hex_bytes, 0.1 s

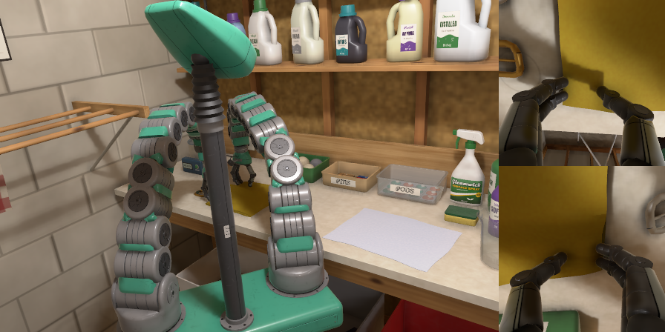R -90 678 1687, -1 100 1, -78 -2 62, 42, tips 0 -31 146, 12 28 147, -12 28 146. L -204 678 1543, 2 100 7, 78 3 -62, 41, tips 0 30 146, 12 -28 147, -12 -28 147. Camera 701, -3 34 94, 99 10 0

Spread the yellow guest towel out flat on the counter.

801801800800800800CFD8008148038007E28008007DF8007FF7FF800800800800D0C8007EE803800829801800821800
